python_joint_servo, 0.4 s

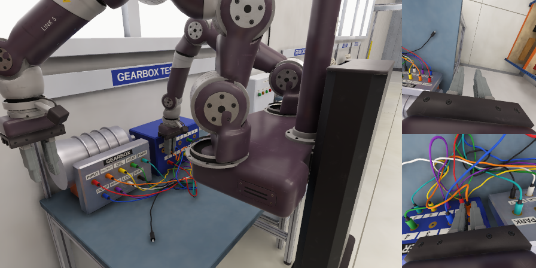R joints -13 62 -6 104 -7 13 20, 494 -91 985, 12 0 -99, 0 100 0, 13. L joints 41 -13 70 69 0 54 -40, 330 423 1176, 0 0 -100, -1 100 0, 25. Torso joints 893. Base. Camera -201 578 1431, 58 -73 -36, -79 -62 0
right.servo_j([-0.233, 1.080, -0.100, 1.817, -0.117, 0.220, 0.346])
right.gripper.move(0.013)
left.servo_j([0.716, -0.234, 1.217, 1.209, -0.002, 0.951, -0.705])
left.gripper.move(0.025)
torso.move(0.893)
base.move(0.000, 0.000, 0.000)

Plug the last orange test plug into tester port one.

right.servo_j([-0.225, 1.111, -0.114, 1.758, -0.097, 0.259, 0.318])
right.gripper.move(0.000)
left.servo_j([0.715, -0.232, 1.217, 1.207, -0.003, 0.952, -0.703])
